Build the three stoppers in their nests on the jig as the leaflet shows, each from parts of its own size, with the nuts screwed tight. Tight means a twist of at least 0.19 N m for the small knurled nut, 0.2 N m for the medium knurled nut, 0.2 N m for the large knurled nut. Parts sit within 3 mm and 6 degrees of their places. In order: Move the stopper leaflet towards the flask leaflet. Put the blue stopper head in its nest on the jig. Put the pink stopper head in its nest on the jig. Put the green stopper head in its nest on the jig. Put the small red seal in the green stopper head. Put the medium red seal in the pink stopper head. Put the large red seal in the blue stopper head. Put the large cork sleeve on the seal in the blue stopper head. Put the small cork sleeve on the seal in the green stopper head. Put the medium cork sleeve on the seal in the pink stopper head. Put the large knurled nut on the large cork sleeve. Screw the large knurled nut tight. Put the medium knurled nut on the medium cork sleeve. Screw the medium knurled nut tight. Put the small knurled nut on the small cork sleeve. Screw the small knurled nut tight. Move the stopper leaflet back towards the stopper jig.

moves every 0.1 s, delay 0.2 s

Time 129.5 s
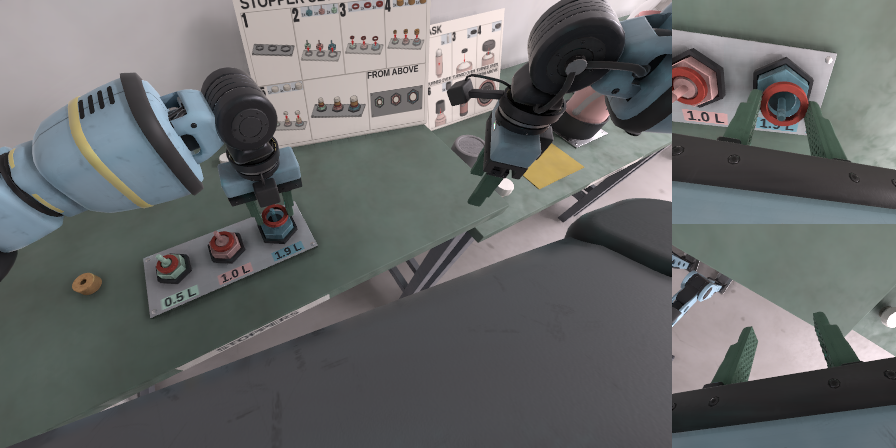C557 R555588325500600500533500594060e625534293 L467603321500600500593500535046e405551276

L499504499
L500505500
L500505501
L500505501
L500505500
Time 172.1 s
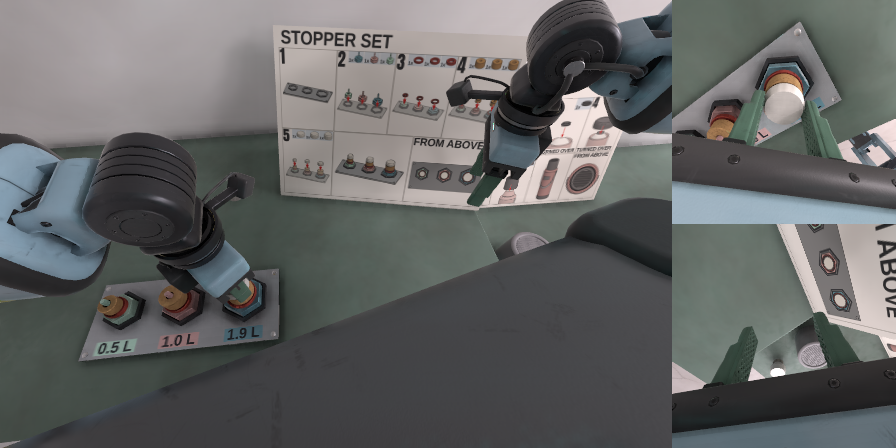C556 R555588326500600500533500594060e625534293 L457598286501600500568500427040e384551262

L500503500500551501500
L500504500500552500500e500496501
L500504500500552500500
L500503500500552500500
L500503500500552500500
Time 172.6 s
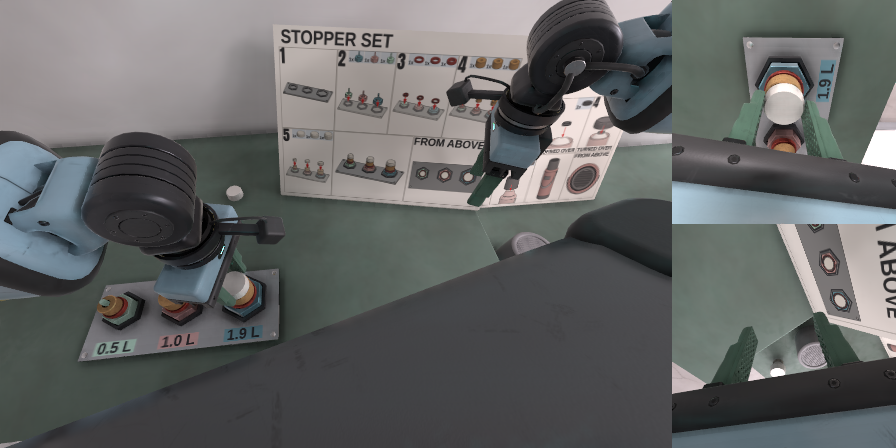C556 R555588325500600500533500594060e625534293 L457597286500600500478500402040e384549262

L500503500500552500500
L500503500500551500500e500497500
L500503500500551500500
L500504500501552500500
L500504500501552500500
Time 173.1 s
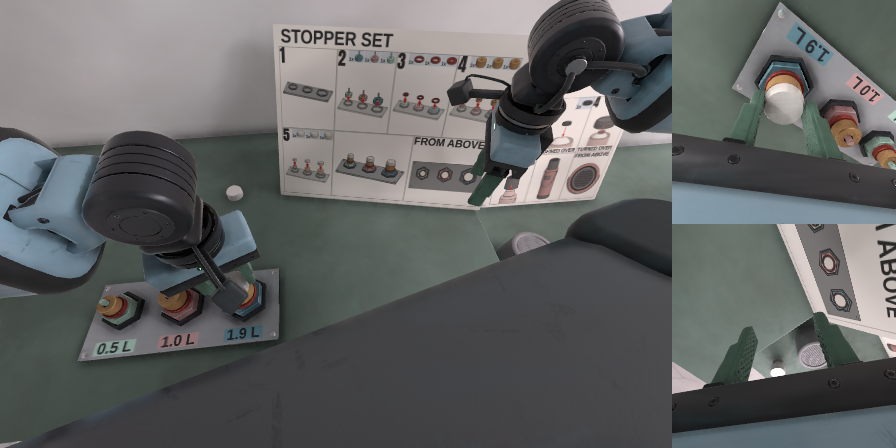C556 R555588326500600500533500594060e625534293 L457597286500600499407500462040e384548263

L500503500500552500500
L499503500500552500500e500497500
L499504500500551500500
L499503500500551500500
L499503500500544501515
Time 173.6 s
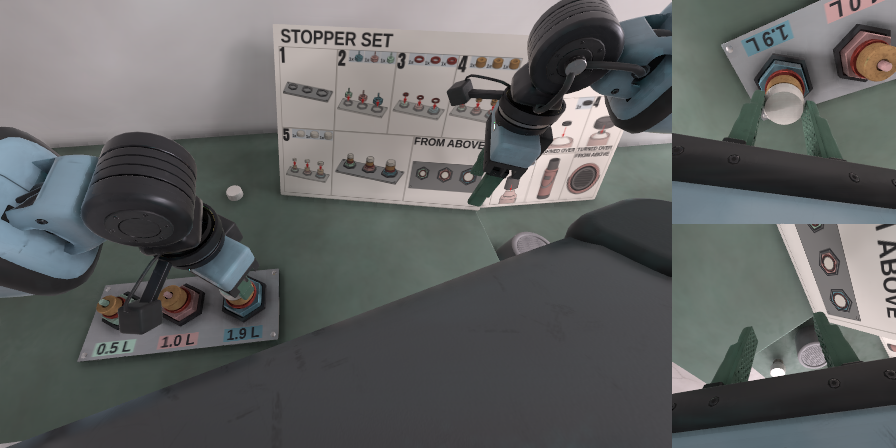C556 R555588325500600500533500594060e625534293 L457597286500600500417500555040e384546262

L499504500500507501508
L500503501500467500500e501500500
L500500500500449500500
L500499499500446500500
L500500499500445500500
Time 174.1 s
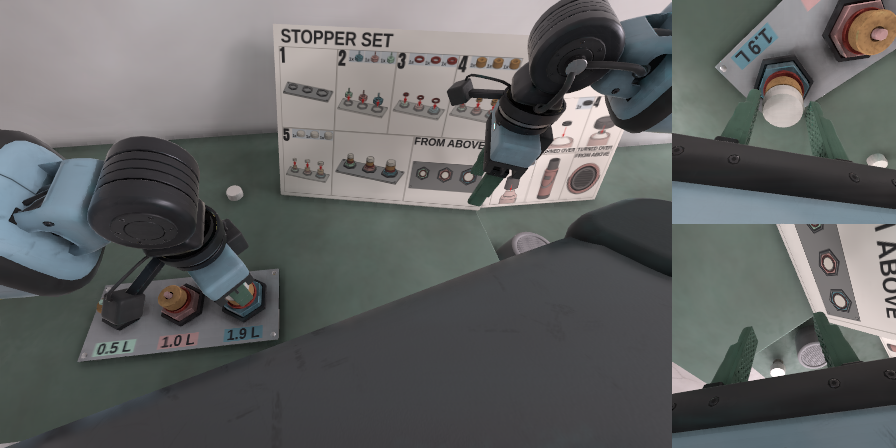C557 R555588326500600500533500594060e625535293 L457599286500600500423500564048e384547262

L500499500500445500500
L500500501500445500500e500500500
L500500501500445500500
L500500500500445500500
L500500500500445500500
